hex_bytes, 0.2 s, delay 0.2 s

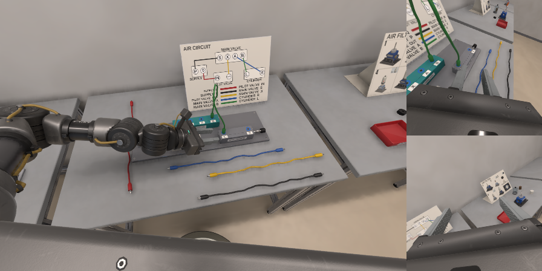R 562 153 255, 36 21 91, 92 5 -38, 110. L 31 505 360, 80 45 39, 43 0 -90, 35. Base. Head 5 54. Camera 656, 0 81 58, 100 0 0

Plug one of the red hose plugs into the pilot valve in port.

8008008008008008000007808097A279C74971CAF8800800800800800
